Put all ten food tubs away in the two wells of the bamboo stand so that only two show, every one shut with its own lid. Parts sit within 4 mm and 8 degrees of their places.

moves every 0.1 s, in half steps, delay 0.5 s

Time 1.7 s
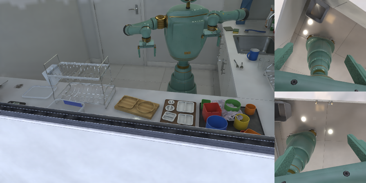C535 R511684640501600499400501500110e473647699 L631669632501600502400501498110e695621665

hold
B501500497
B504499490
R500500500 L500500500 B507498481
B510497472
R498500500 B514496462
B517495453
B519495446
B522494440
B524493435
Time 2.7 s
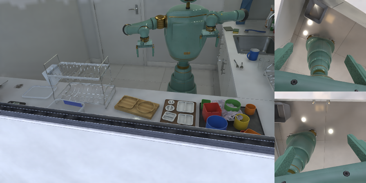C535 R506684642501600499400501504110e472647701 L625669629501600501400501502110e692621660

B525492431
B526492429
B526492429
B526492428
B525492429
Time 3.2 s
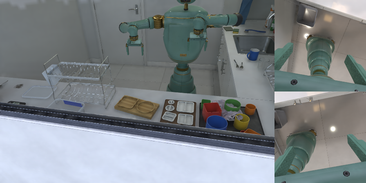C535 R484684653501600499403501524110e463647717 L599669617501600501402501521110e672622636

B524493433
B523493438
B521494444
B518495451
B515496458
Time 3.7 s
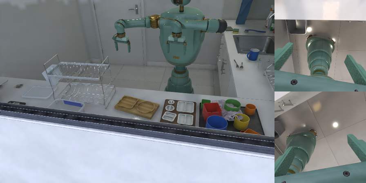C535 R457684678501600499414501551110e455647747 L555669609501600501413501549110e627621604

B512497467
B509497476
B505498486
hold
hold
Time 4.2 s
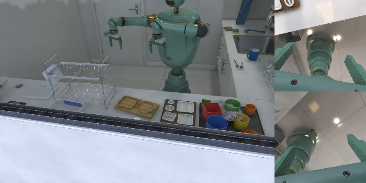C535 R443684697500600499426501567110e454647764 L527669611502600501424501565110e599621594

hold
hold
hold
hold
hold
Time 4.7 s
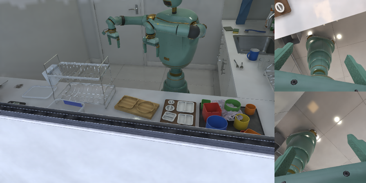C535 R440684704500600499430501571110e455647772 L518669613502600501428501570110e586621591

hold
B502500500
B506501500
B510502500
B513502500
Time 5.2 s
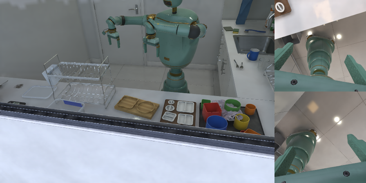C535 R440684704500600499430501571110e455647772 L518669613502600501428501569110e586621591

B515502500
B518503500
B521504500
B523504500
B524504500
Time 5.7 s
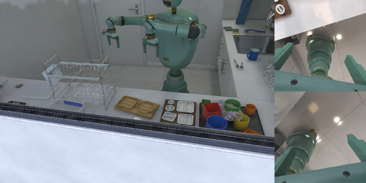C535 R438684702500600499430501571110e454647770 L516669611502600501428501569110e585621588

B526504500
B527504500
B526504501
B526505501
B525505500
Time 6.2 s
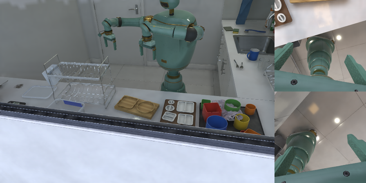C535 R431684692500600499430501571110e448647761 L510669601502600501428501569110e579621580

B524504500
B523503500
B521503500
B517503500
B515503500
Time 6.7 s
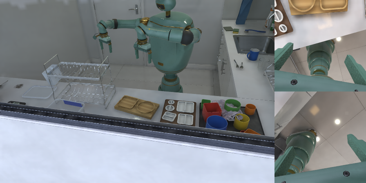C535 R423684680500600499430501571110e439647749 L502669589502600501428501569110e571621568

B512502500
B508501500
B505501500
hold
hold
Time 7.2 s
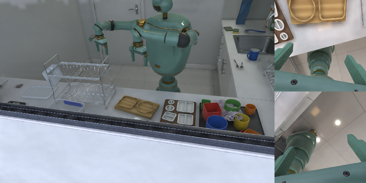C535 R416684671500600499430501571110e432647739 L495669580502600501428501569110e564621558

hold
hold
hold
hold
hold
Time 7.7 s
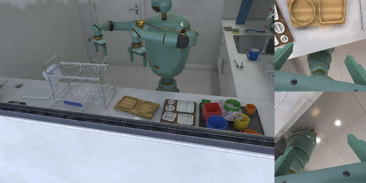C535 R415684668500600499430501571110e430647736 L493669577502600501428501569110e561621555

E513505
E538514
E571526
E603538
E625547
E636551
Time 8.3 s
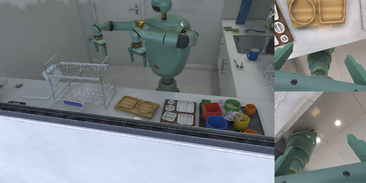C535 R415684668500600499430501571110e430647736 L493669577502600501428501569110e561621555

E632549
E615542
E586532
E551519
hold
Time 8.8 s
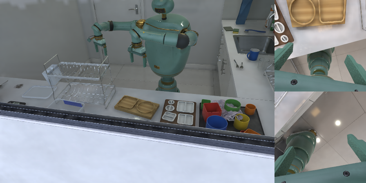C535 R415684668500600499430501571110e430647736 L493669577502600501428501569110e561621555

hold
hold
hold
hold
hold
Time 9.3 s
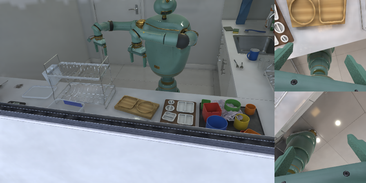C535 R415684668500600499430501571110e430647736 L493669577502600501428501569110e561621555

L532512482502494498500
L565524466504486499500
L580528459504482499500
L579526461504484497500
L573526463504484497500
L569526462504484497500
L571526460504484497500
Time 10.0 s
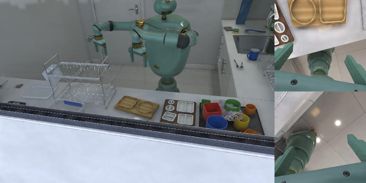C535 R414684669500600499430501571110e430647736 L498671575502600502426501567110e569623552

L576526459505484495500
L577526461505484495500
L575526463504484497500
L575526463504482497500
L575526461504484497500
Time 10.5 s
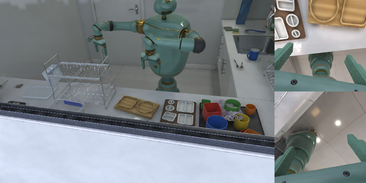C535 R415684668500600499430501571110e430647736 L516678566503600506417499556110e586627548

L573526461504484497500
L569526462502484496500
L541516477
L515504492500498498500
L500498500
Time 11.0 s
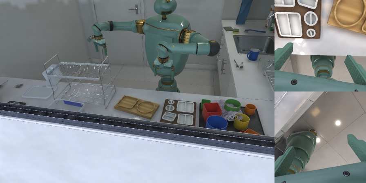C535 R415684668500600499430501571110e430647736 L538685555505599511409500541110e608634549

hold
hold
hold
L537500490500494500500
L573500481500488500500
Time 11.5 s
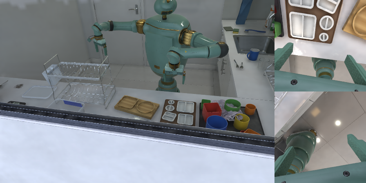C535 R415684668500600499430501571110e430647736 L551690547505599514405500532110e620638552

L587500478500486500500
L587500480500486500500
L587502480500486498500
L589502479500486498500
L589500479500486500500
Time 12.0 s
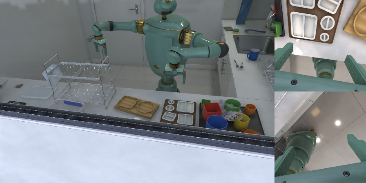C535 R414684668500600499430501571110e430647736 L557690546505599514404501529110e627640555

L589498479500486500500
L589498479500486498500
L581500480500486498500
L550500486
hold
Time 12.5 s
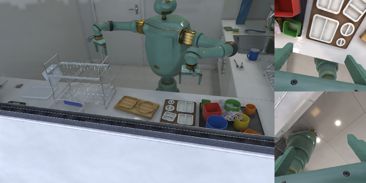C535 R415684668500600499430501571110e430647736 L578691541503599515402501518110e642644565

hold
hold
hold
hold
L538502501500498500500
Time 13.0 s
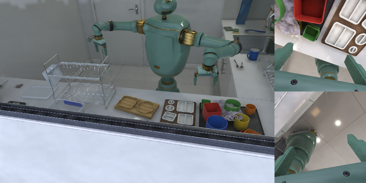C535 R415684668500600499430501571110e430647736 L600691536501599515400500506110e652648577

L577504499502494500500
L595502502502494500500
Re500498500 L596498504502494498500e530494550
L595498501502494498500e526484548
L595500500502496498500e521486541
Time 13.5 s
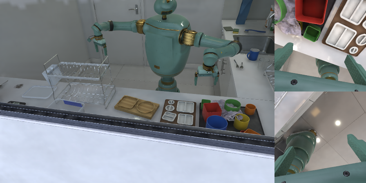C535 R415684668500600499430501571110e430647736 L600691536502599515400501506110e652648576

L593500499502496498500e516492534
L587502499502494498500e513488528
L555502499e508488517
L518500500
hold
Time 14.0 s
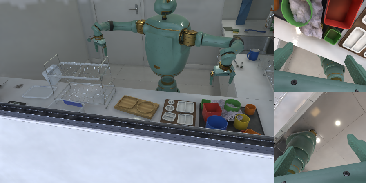C535 R415684668500600499430501571110e430647736 L626691537501598517400501500110e660648589

hold
hold
hold
E492505
E468518
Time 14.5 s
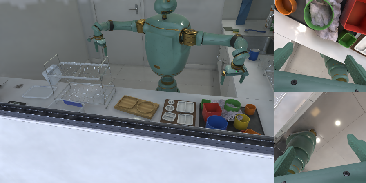C535 R415684668500600499430501571110e430647736 L641691537501598519400501497110e663645596

E436536
E404554
E385565
E383566
E399557
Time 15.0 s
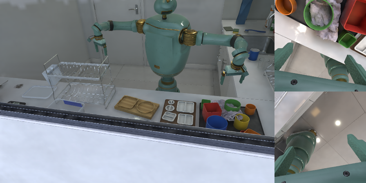C535 R415684668500600499430501571110e430647736 L640691537501598519400501497110e663645596

E431539
hold
hold
hold
hold
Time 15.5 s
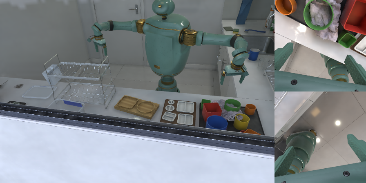C535 R415684668500600499430501571110e430647736 L640691536501598519400501498110e663645596

hold
hold
hold
E510492
E535472
E568445
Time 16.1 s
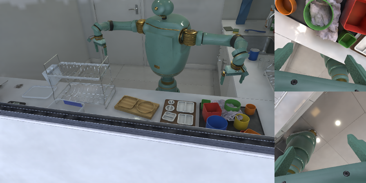C535 R415684668500600499430501571110e430647736 L640691536501598519400501497110e663645596

E597421
E612409
E608412
E585432
E551459
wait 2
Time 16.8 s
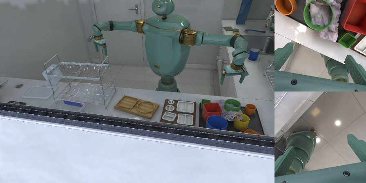C535 R415684668500600499430501571110e430647736 L640691536501598519400501497110e663645596

hold
hold
hold
hold
B501502500
